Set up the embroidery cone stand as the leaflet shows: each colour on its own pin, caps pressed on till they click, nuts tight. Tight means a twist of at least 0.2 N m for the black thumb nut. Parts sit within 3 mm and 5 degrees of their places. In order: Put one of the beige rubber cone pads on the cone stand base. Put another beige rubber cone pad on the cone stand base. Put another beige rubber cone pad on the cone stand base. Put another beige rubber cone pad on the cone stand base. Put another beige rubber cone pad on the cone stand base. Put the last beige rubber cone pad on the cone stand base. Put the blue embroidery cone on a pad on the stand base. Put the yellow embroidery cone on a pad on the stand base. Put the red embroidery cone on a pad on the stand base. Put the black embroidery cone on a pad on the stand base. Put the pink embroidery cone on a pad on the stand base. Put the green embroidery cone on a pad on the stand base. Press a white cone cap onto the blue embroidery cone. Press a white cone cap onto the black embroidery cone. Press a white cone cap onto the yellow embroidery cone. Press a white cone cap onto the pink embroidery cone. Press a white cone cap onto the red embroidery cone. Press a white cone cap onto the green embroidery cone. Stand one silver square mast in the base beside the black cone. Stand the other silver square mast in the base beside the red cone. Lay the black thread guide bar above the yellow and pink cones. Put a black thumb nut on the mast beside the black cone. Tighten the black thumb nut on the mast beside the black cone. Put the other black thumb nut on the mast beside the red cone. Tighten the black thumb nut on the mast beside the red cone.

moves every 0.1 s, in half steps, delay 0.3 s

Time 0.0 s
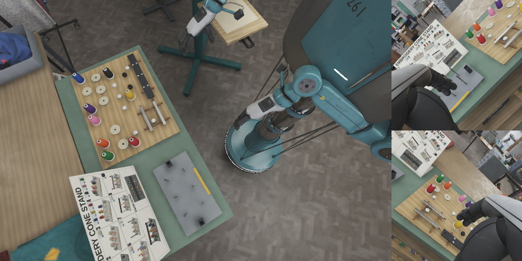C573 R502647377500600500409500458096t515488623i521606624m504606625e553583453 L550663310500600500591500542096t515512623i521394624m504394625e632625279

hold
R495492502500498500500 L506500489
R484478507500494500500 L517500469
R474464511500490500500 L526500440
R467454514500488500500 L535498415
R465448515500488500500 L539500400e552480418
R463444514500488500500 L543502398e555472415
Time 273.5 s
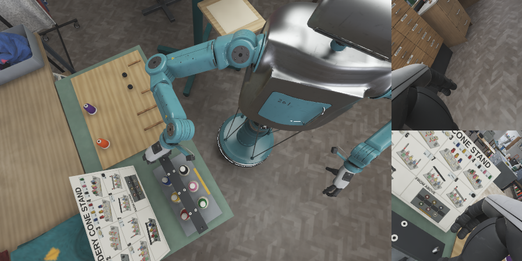C573 R463686281497600501407497463043t515518624i521576625m504576626e466654355 L657741260500600500527500596096t515512623i521394624m504394625e716670329

R460514579500510500500e518316527
R449512592500512500500
R447512598501514497500
R446514596499514498500
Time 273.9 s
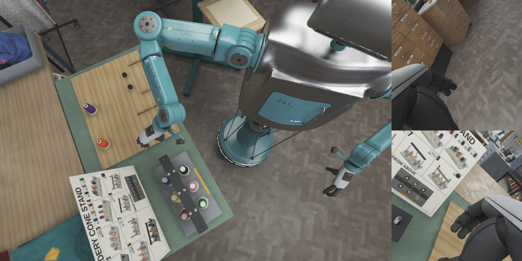C573 R454690296497600502405497469044t515518624i521576625m504577626e463624371 L657741260500600500527500596096t515512623i521394624m504394625e716670329

R445514594499514498500
R445514594500512500500
R442516597500512500500
R441520600500512500500
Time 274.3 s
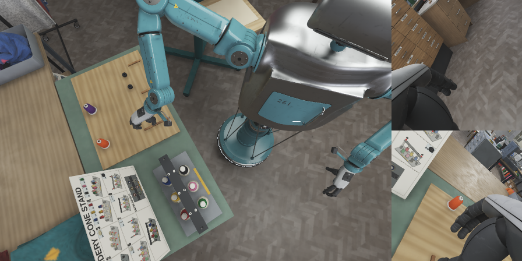C573 R443693317498600501402498479044t515518624i521576625m504577626e470599377 L657741260500600500527500596096t515512623i521394624m504394625e716670329

R441520596500512500500
R443520590500512500500
R445518589500514500500
R447516593500514500500
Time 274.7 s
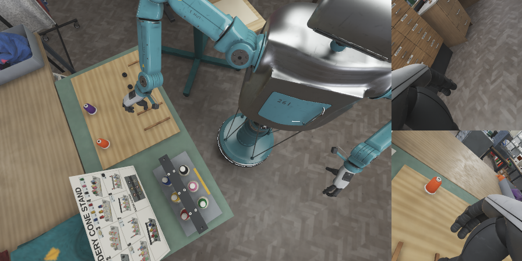C573 R431697337498600501401499488044t515518624i521576625m504577626e475593382 L657741260500600500527500596096t515512623i521394624m504394625e716670329

R447516593500512500500
R447518593500512500500
R446520591500512500500
R446518591500514500500
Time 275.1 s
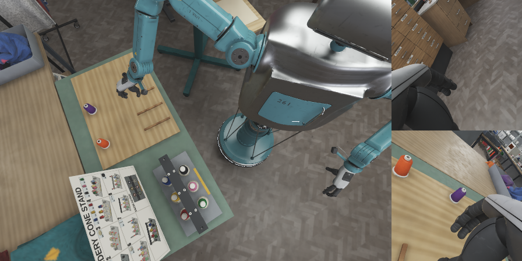C573 R420700357499600501400499497044t515518624i521576625m504577626e477594386 L657741260500600500527500596096t515512623i521394624m504394625e716670329

R449518592500514500500
R450516594500512500500
R451516592500512500500
R450516590500514500500
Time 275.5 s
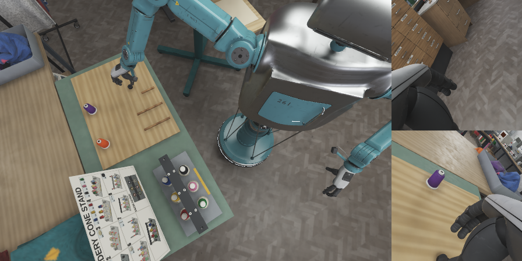C573 R409704376500600500400500506044t515518624i521576625m504577626e475598388 L657741260500600500527500596096t515512623i521394624m504394625e716670329

R449522588502514499500
R454528579503512501500
R469536549501510502500
R485536520
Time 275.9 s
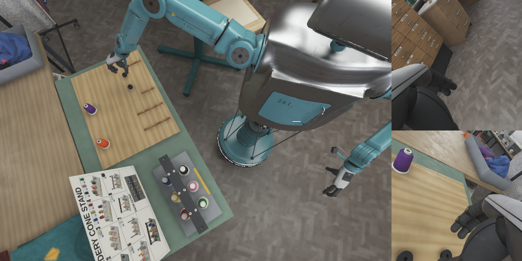C573 R398708396501600499401501516044t515518624i521576625m504577626e472606387 L657741260500600500527500596096t515512623i521394624m504394625e716670329

R495522504
hold
hold
R500500500
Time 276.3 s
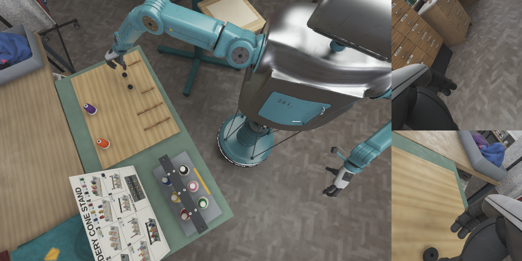C573 R393715405501600500402501521044t515518624i521576625m504577626e467619384 L657741260500600500527500596096t515512623i521394624m504394625e716670329

R501506502500502500500
R502522504
R502540504
R503554501
R503560501
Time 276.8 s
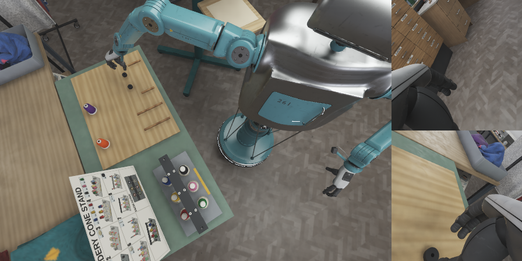C573 R393716405500600500402500522044t515518624i521576625m504577626e467620384 L657741260500600500527500596096t515512623i521394624m504394625e716670329

R499550498
R497534497
R498518501
hold
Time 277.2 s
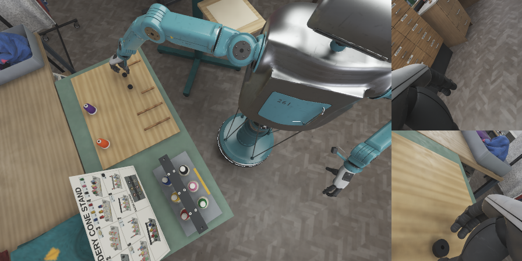C573 R394726406501600499402501522044t515518624i521576625m504577626e466630383 L657741260500600500527500596096t515512623i521394624m504394625e716670329

hold
hold
Rt500506500i500495500m500494500
Rt500511500i500489500m500488500
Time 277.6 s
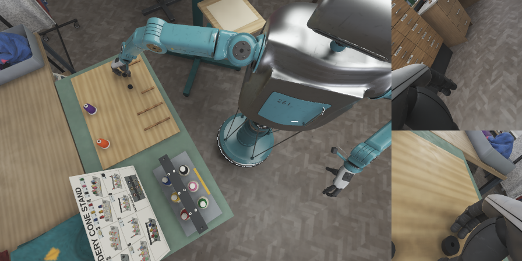C573 R393731405500600500402500522044t515518624i521576625m504577626e465636378 L657741260500600500527500596096t515512623i521394624m504394625e716670329

Rt500512500i500489500m500487500
Rt500511500i500489500m500487499
Rt500509500i500495500m500494499
Rt500501499i500499499m500499499
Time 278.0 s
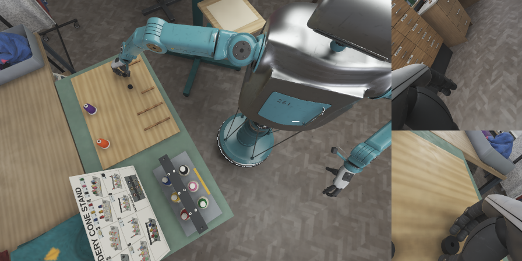C573 R393731405500600500402500522029t515525624i521569625m504569626e465636378 L657741260500600500527500596096t515512623i521394624m504394625e716670329

Rt500508497i500496498m500498498
R500502500t501514495i499492497m500496498
Rt501515495i499491497
Ri499490497m501494498
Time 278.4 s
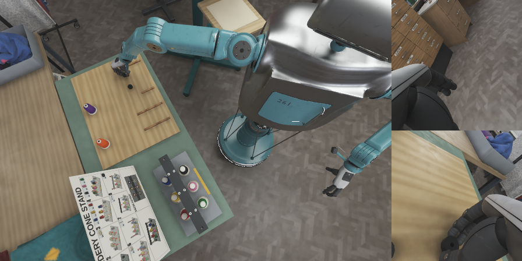C573 R393730405500600500402500522022t515528625i521565625m504563626e465635378 L657741260500600500527500596096t515512623i521394624m504394625e716670329

R501490502t501514496
R503472501500498500500
R512458482500492500500
R527454451500482500500
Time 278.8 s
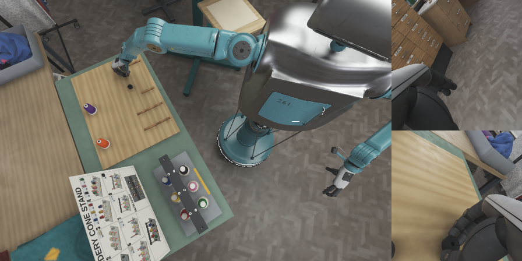C573 R393731405500600500402500522019t516530624i521565625m504563625e465636378 L657741260500600500527500596096t515512623i521394624m504394625e716670329

R541456423500474500500
R548460409500472500500
R551466408500470500500
R553470407499470498500
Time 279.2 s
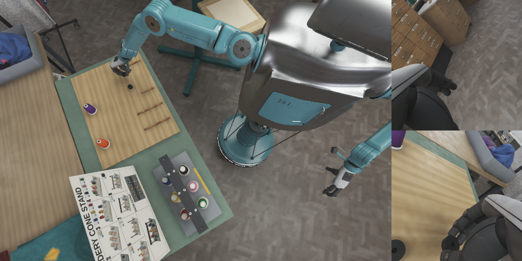C573 R397722399500600500401500514019t516529624i521565625m504563625e468624387 L657741260500600500527500596096t515512623i521394624m504394625e716670329

R554472409497472499500
R553472411499472498500
R553470411499472498500
R553468411499472498500
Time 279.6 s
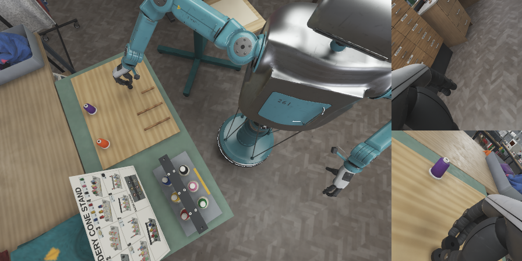C573 R407715379499600501400500492019t516529624i521565625m504563625e476614399 L657741260500600500527500596096t515512623i521394624m504394625e716670329

R550466410499472498500
R549466413499472498500
R550468410499472498500
R552468410499472498500
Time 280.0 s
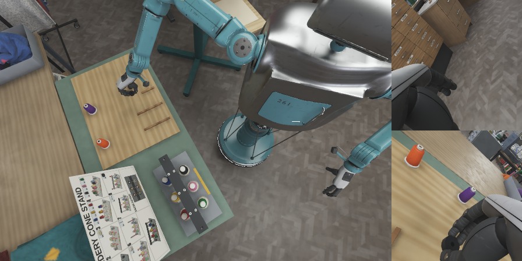C573 R418708361499600501404500472019t516529624i521565625m504563625e480609401 L657741260500600500527500596096t515512623i521394624m504394625e716670329

R552468410499474498500
R553466411500472500500e494494487
R555466411498472501500e492496486
R554466409497472499500e487498480
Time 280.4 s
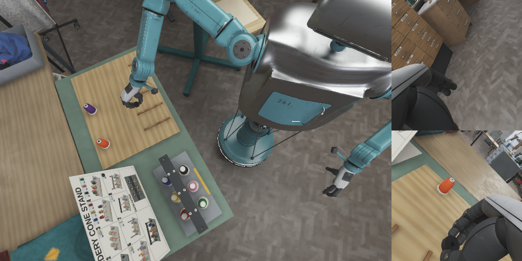C573 R429701341500600501411500454019t516529624i521565625m504563625e479604399 L657741260500600500527500596096t515512623i521394624m504394625e716670329

R553466407499472498500
R552466405500472500500
R551466408500472500500
R548464409499474498500
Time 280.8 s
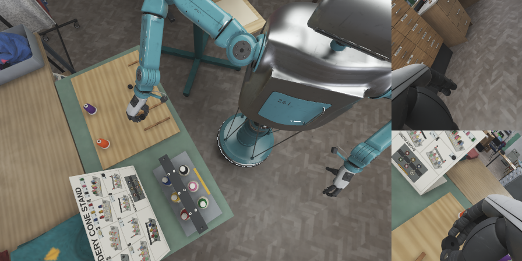C573 R440693322500600500423500437019t516529624i521565625m504563625e477603395 L657741260500600500527500596096t515512623i521394624m504394625e716670329

R548464409499472498500
R550466410500472500500
R551466412500472500500
R551466412498472501500
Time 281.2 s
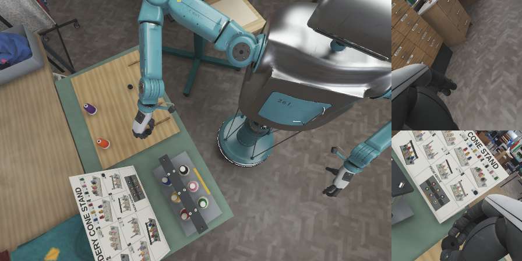C573 R450686303500600501437500423019t516529624i521565625m504563625e472605388 L657741260500600500527500596096t515512623i521394624m504394625e716670329

R546482421497472499500
R538508437499474498500
R524528459500480500500
R510536483498488501500
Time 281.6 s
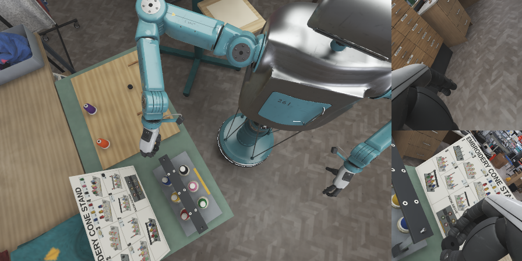C573 R460679286499600501452500412019t516529624i521565625m504563625e466616379 L657741260500600500527500596096t515512623i521394624m504394625e716670329

R501528497
R501514502500500500500
hold
hold
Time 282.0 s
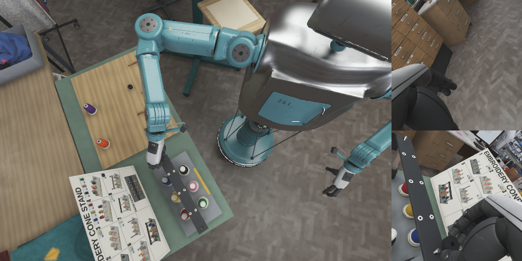C573 R465684277500600500466500406019t516529624i521565625m504563625e463626371 L657741260500600500527500596096t515512623i521394624m504394625e716670329

hold
R500502500
R502506499
R504510498
R504510500
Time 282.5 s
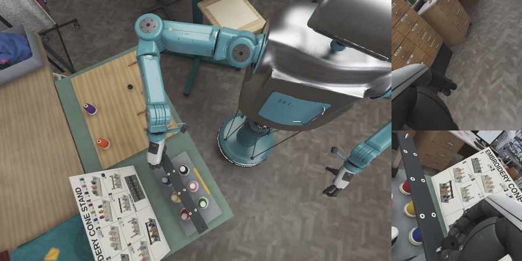C573 R465685277500600500465500406019t516529624i521565625m504563625e463627371 L657741260500600500527500596096t515512623i521394624m504394625e716670329

R504510500
R502510499t500514496
R500512500
R498512501
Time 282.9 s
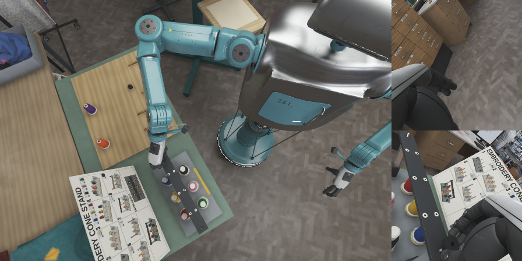C573 R466687277500600500465500406019t516529624i521565625m504563625e463627371 L657741260500600500527500596096t515512623i521394624m504394625e716670329

R500508500
R500504500
hold
hold
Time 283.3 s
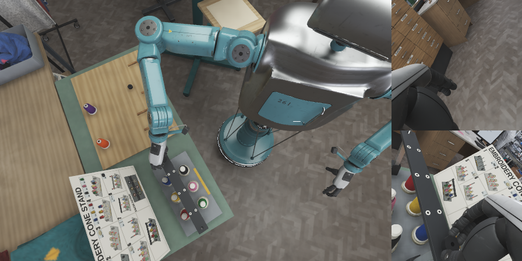C573 R466689277500600500465500406019t515529624i521565625m504563625e463628371 L657741260500600500527500596096t515512623i521394624m504394625e716670329

R500504500502544499500
R500504500500586500500
R501502497498606501500
R499502498500610500500
R499502498501610502500e519592398
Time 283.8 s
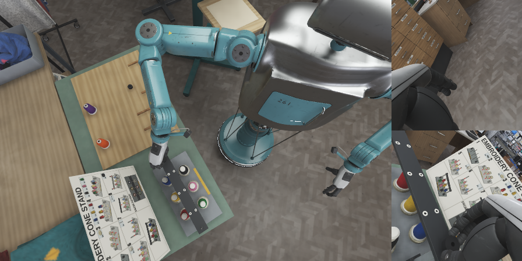C573 R466690277500600501447501415019t515529624i521564625m504563625e463630370 L657741260500600500527500596096t515512623i521394624m504394625e716670329

R501502497501606502500e524570396
R504502498501586502500e513516416
R504502498503562501500e499460437
R500502500502552499500e494432450
